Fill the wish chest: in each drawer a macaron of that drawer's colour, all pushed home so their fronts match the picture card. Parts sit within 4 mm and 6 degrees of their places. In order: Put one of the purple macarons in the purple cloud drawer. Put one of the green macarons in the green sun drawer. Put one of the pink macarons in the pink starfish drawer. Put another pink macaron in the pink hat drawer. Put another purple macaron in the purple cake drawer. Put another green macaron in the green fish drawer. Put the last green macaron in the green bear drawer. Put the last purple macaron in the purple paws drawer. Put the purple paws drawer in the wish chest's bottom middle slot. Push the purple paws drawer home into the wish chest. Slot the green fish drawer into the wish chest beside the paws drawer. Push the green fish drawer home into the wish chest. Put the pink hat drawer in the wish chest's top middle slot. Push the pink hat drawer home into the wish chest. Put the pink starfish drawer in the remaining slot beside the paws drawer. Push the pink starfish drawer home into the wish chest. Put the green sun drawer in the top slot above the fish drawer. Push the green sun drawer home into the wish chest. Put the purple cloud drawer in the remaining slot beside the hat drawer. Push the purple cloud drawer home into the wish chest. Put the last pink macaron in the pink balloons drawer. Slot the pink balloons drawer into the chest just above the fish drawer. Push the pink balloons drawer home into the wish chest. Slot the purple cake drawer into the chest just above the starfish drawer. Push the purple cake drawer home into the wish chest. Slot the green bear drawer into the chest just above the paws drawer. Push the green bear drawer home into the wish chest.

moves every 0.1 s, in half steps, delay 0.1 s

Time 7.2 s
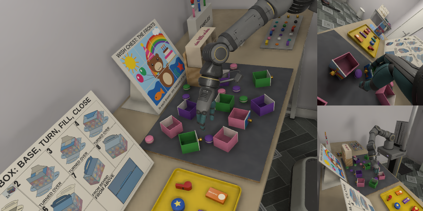C537 R510650414500600500442500418027t513512605i513567605m505536562e592582468

R497502482500460500500
R498506486500468500500
R499512490500478500500
R503518495
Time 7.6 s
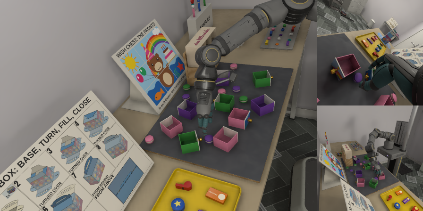C537 R509650411500600500461500408027t513512605i513567605m505536562e588589465

R503516497
hold
hold
hold
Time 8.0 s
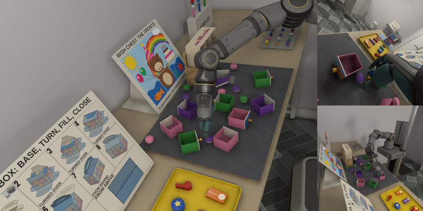C537 R509653410500600500464500407027t513512605i513567605m505536562e588591464

hold
R501510502
R498522501498500501500
R498538501
R500546500
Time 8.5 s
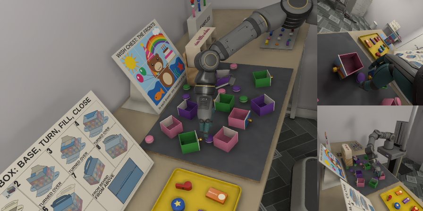C537 R509655410500600500464500407027t513512605i513567605m505536562e587592464

R502544499
R502538501
hold
R501512502
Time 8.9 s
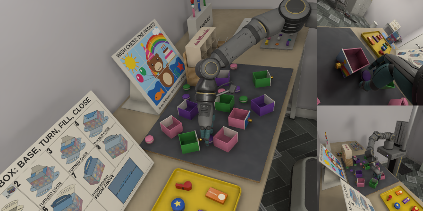C537 R509661410500600500464500407027t513512605i513567605m505536562e587596463

hold
hold
hold
Rt500505500i500495500
hold
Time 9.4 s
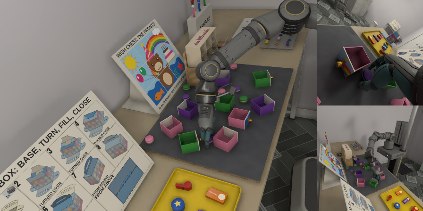C537 R509662410500600500464500407027t513512605i513567605m505536562e586596463

Rt500505500i500495500
Rt500505500i500495500
Rt500505500i500496500
Ri500496500
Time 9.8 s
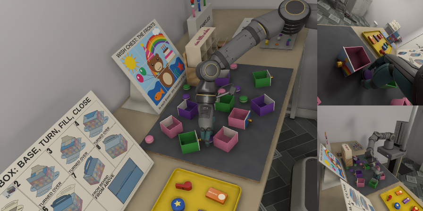C537 R509662410500600500464500407019t513517605i513561605m505536562e586596463

Rt500505500i500496500
Rt500503499i500498499
Rt500507498i500494498m500500498
Rm500500497
Ri501493499
Rm500500497
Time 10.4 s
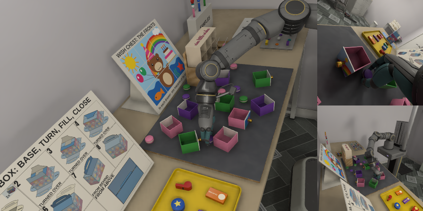C537 R509662410500600500464500407014t513521604i512558605m505536560e586596463

Rm500500497
hold
hold
R501484502m500500498
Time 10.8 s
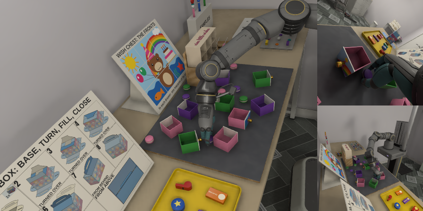C537 R509662410500600500464500407014t513521604i513558605m505536557e586596463

R501468502
R501444502
R503426503t501507499m500501498
R513412509
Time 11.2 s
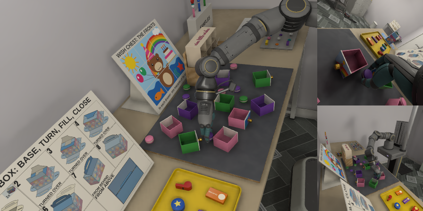C537 R509658410500600500464500407014t513521604i513558605m505536555e587595463

R528410517e526446534
R554430530498502501500
R581456546500504500500
R604480560500506500500
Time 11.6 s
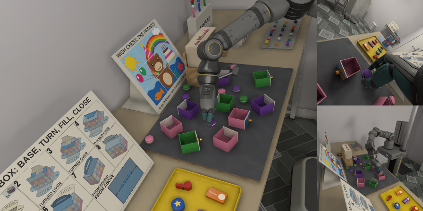C537 R514645412499600499463499407015t513521604i513558605m505537554e590587468

R617494567499508498500
R623500569499508498500
R625504569499508498500
R625502569499506498500
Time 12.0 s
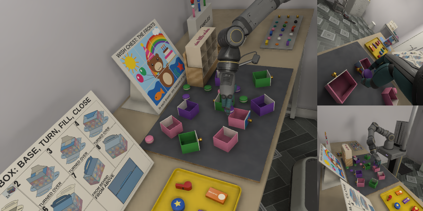C537 R531644422499600499459499409015t513521604i513558605m505537554e603576482

R625502567499506498500
R623500567499506498500
R616504565499506498500
R594514552499506498500
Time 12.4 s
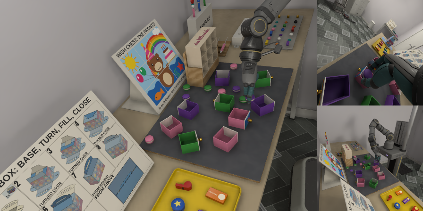C537 R549644433499600499456499410015t513521604i513558605m505537554e620568491

R567528537
R536538523
R516540514
R504530507
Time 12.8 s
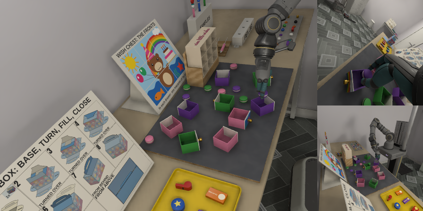C537 R560648439499600499454499411015t513521604i513558605m505537554e632567495

hold
hold
hold
hold
hold
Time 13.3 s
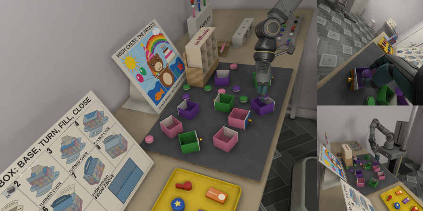C537 R560651439499600499454499411015t513521604i513558605m505537554e631568496

hold
hold
R498498501
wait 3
R500500500
R500504500
R500508500
R500512500
R498514501
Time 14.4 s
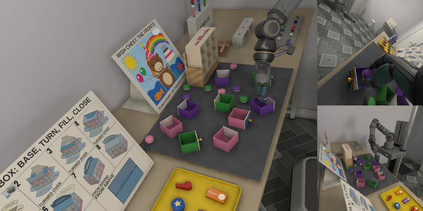C537 R560652439499600499454499411015t513521604i513558605m505537554e631568496

R498514501
R498514501
R500514500
R500516500
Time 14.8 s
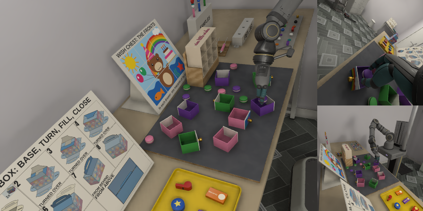C537 R560654439500600499454499411015t513521604i513558605m505537554e629569496

R500514500
R498512501
Rt500505499i500494499
R500502500t500502500i500498500
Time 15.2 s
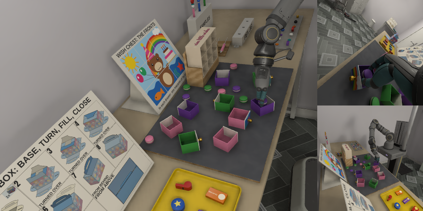C537 R559656439499600499454499411015t513521604i513558605m505537554e628570496

Rt500499500i500501500
Rt500499500
Rt500498500i500502500
Rt500498500i500502500
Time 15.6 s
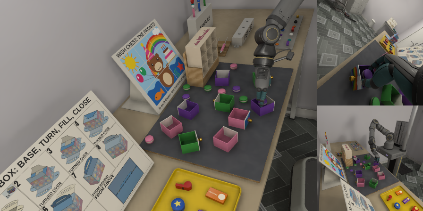C537 R560656439499600499454499411017t513519605i513560605m505537554e628570496

hold
hold
Rt500498500
hold
hold
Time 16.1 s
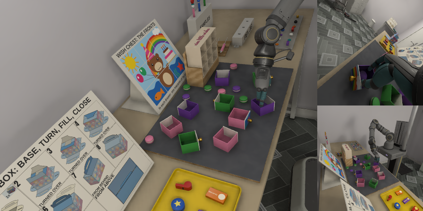C537 R560656439499600499454499411020t513517605i513562605m505537554e628570496

hold
R498488501
R498476501
R497460503502502499500m500500502
R493452510502504499500t500498500i500502500m500499503
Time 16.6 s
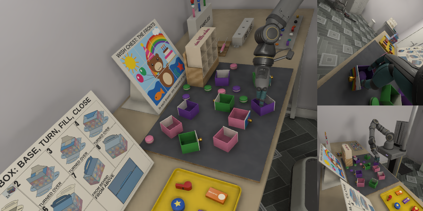C537 R559655439499600499454499411020t513516605i513562605m505537554e629570496

R477456529502510501500m500500505
R460468549500518500500i500502500m500500505
R444480568500524500500t500497500i500503500m500500505
R440490575500526500500t500498500e496514507
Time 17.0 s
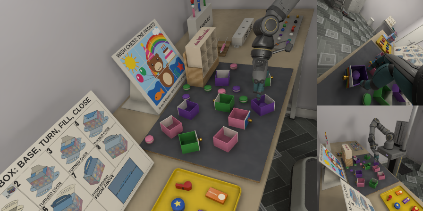C537 R557648442499600500451500413023t512515605i513563605m505537559e631567495

R446504567500524500500t500497500
R460518551501518502500i500501500m500500501
R475528530i500501500
R490530515
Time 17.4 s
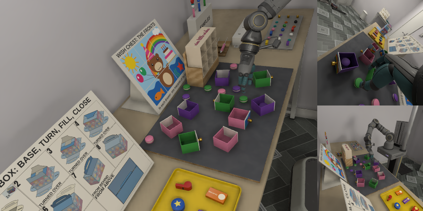C537 R548648452500600500440500420026t512512605i513566605m505537562e630569496

R497522505500502500500
hold
hold
hold
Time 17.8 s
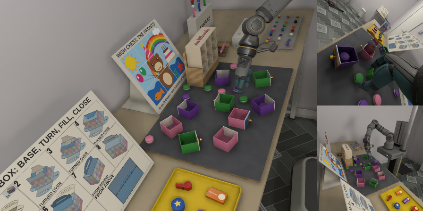C537 R547652454499600500438500421027t512512605i513566605m505537562e628571497

hold
R501512502
R501526502
R501542502
R499550502
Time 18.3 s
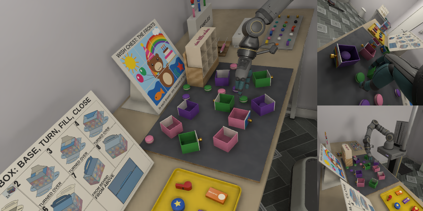C537 R547654454499600500438500421027t512512605i513566605m505537562e628572497

R499550502
R501542502
R501528502
hold
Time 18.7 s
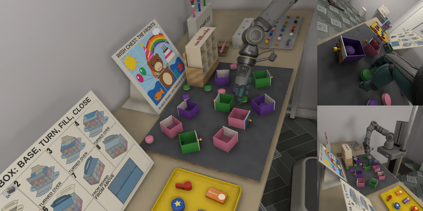C537 R547662454499600500438500421027t512512605i513566605m505537562e625575498

hold
hold
Rt500503500i500497500
Rt500506500i500495500
hold
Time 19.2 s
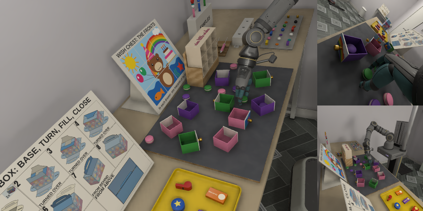C537 R547663454499600500438500421026t512513605i513566605m505537562e625576498

Rt500505500i500495500
Rt500505500i500495500
Ri500495500
Rt500504500i500494500
